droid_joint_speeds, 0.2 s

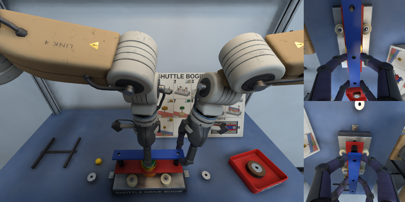R joints 122 19 -106 112 -61 23 7, 347 -92 137, 0 21 -98, -100 -1 0, 24, tips 0 -20 146, 0 20 146. L joints 123 -7 -106 90 -67 31 11, 347 7 137, 0 -4 -100, 100 2 0, 24, tips 0 19 146, 0 -21 146. Torso joints 472. Base. Camera 112 -2 507, 81 -1 -59, -1 -100 0

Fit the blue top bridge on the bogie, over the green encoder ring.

[0.03, 0.00, -0.12, 0.06, 0.13, -0.07, -0.01, 0.93, 0.000, 0.000, 0.000, 0.000, 0.000, 0.000, -0.04, 0.00, -0.01, 0.03, 0.02, -0.06, 0.03, 0.93, 0.000, 0.000, 0.000, 0.000, 0.000, 0.000, -0.004, 0.000, 0.000, 0.00]
